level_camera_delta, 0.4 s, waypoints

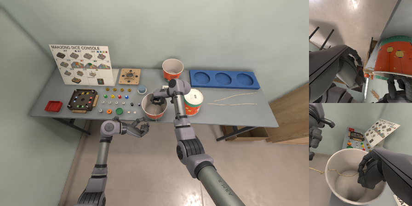R 8 688 355, -23 94 -25, -89 -10 45, 0, tips 13 42 108, 21 48 109, 5 45 62, -12 43 56, -28 40 51. L -35 658 224, 84 -6 54, -37 -79 49, 4, tips 16 -33 108, 22 -60 109, 5 -43 74, -11 -40 66, -27 -38 60. Base. Head 0 62. Camera 1596, 0 88 47, 100 0 0

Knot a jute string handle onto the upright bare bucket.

R498504499500499499500t502496499i500506499m500499506r500499505l500499504 L492488500481479498501t500500500i500500500m500500499r500501500l500500500 B500500500
